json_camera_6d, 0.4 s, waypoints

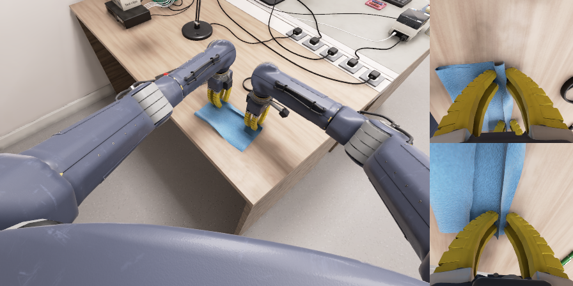R 157 -76 890, 0 53 85, 65 -65 40, 14. L 20 -173 951, 0 53 85, 65 -65 40, 15. Camera 1470, 0 -53 -85
{"right": {"position": [0.157, -0.076, 0.890], "rotation": [-0.761, -0.553, 0.339, 0.649, -0.646, 0.403], "gripper": 0.014}, "left": {"position": [0.020, -0.173, 0.951], "rotation": [-0.764, -0.547, 0.343, 0.645, -0.648, 0.404], "gripper": 0.015}}

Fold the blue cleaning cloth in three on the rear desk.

{"right": {"position": [0.154, -0.070, 0.890], "rotation": [-0.755, -0.555, 0.349, 0.655, -0.642, 0.398], "gripper": 0.009}, "left": {"position": [0.016, -0.168, 0.951], "rotation": [-0.762, -0.548, 0.345, 0.647, -0.645, 0.407], "gripper": 0.008}}
